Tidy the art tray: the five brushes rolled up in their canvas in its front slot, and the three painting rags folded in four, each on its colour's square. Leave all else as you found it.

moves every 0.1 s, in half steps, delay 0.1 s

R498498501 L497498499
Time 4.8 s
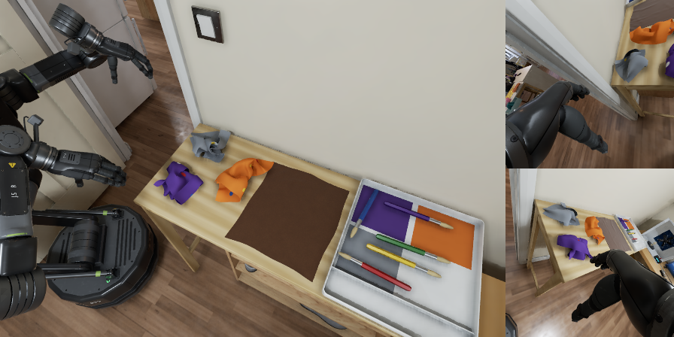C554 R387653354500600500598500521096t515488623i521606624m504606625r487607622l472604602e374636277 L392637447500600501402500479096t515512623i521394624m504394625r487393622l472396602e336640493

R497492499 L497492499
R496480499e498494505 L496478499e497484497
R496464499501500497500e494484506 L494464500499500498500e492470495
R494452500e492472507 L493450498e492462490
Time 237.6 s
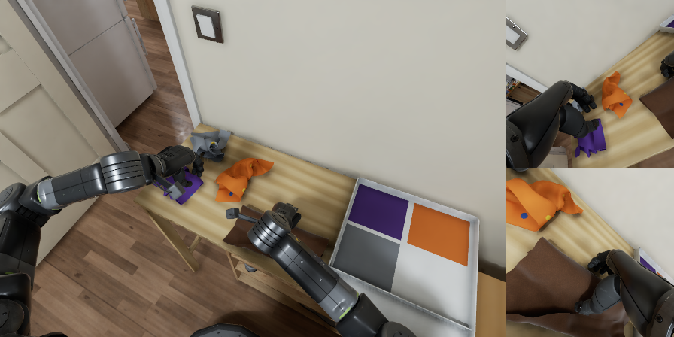C554 R510686330499600497542503591075t515502625i521592626m504592625r488592622l472593608e554645250 L454646349506599512452514413019t515470625i524436625m506436625r490460566l478461559e365629319

R498500494
R500502494504500499500t500504500i500496500m500495500r500495500l500492501
R500500494504500499500t500504500i500495500m500495500r500495500l500494500
Rt500504500m500495500r500495500l500494500
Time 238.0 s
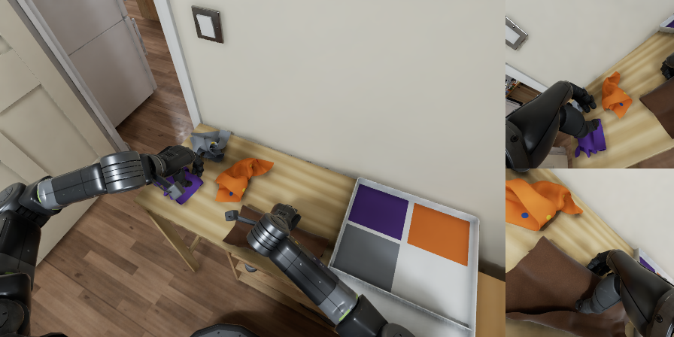C554 R510687330499600499542501591066t515506625i521587626m504587625r488587622l472584609e554646250 L454646349506599512452514413019t515470625i524436625m506436625r490460566l478461559e365629319

Rt500504500i500495500m500495500r500495500l500495500
Rt500504500i500495500m500495500r500495500l500494500
Rt500504500i500495500m500495500r500495500l500494500
Rt500504500i500495500m500495500r500495500l500494500
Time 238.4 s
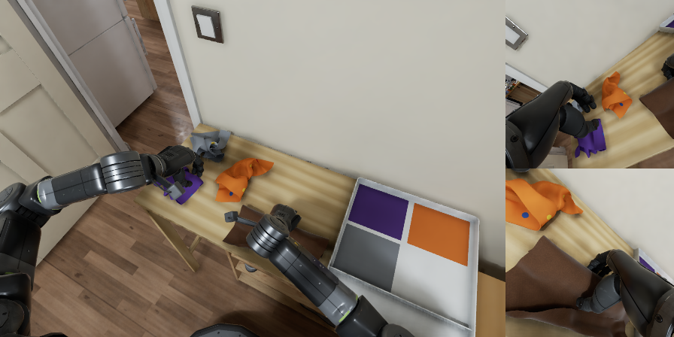C554 R509687330500600499542501591055t515510625i521581626m504581625r488581622l472576609e554646250 L454646349506599512452514413019t515470625i524436625m506436625r490460566l478461559e365629319

Rt500504500i500495500m500495500r500495500l500495500
Rt500504500i500495500m500495500r500495500l500494500
Rt500505500i500495500m500495500r500495500l500495500
Rt500505500i500494500m500495500r500495500l500495500
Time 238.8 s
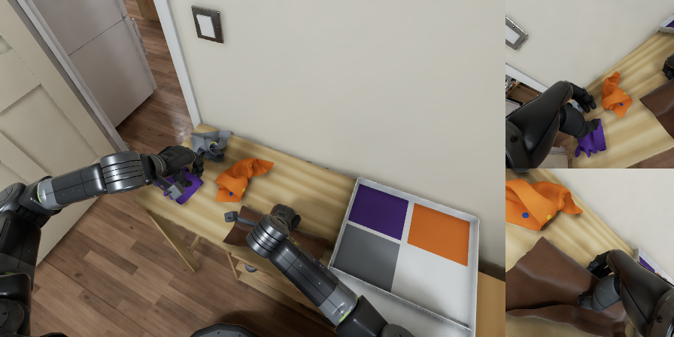C554 R509687330499600499542501591045t515515625i521575626m504575625r488575622l472569609e554646250 L454646349506599512452514413019t515470625i524436625m506436625r490460566l478461559e365629319

Rt500505500i500494500m500495500r500495500l500495500
Rt500506500i500494500m500495500r500495500l500495500
Rt500503500i500493500m500494500r500495500l501495500
Rt500503499i500493499m500494499r500494500l501495500
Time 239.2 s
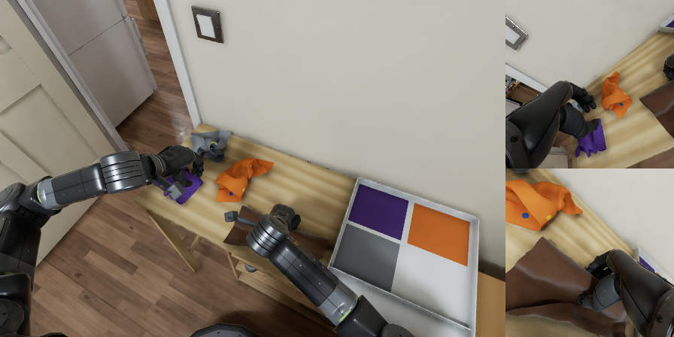C554 R509686330499600499542501591041t515515625i521571626m504571626r488569622l472563609e554646250 L454646349506599512452514413019t515470625i524436625m506436625r490460566l478461559e365629319

R501502497i500492499m500494499r500494500l500495500
Ri500492499m500494499r500494500l500495500
Rt500504500m500495500r500494500l500495500
Rt500504500i500493500m500495500r500494499l500495500
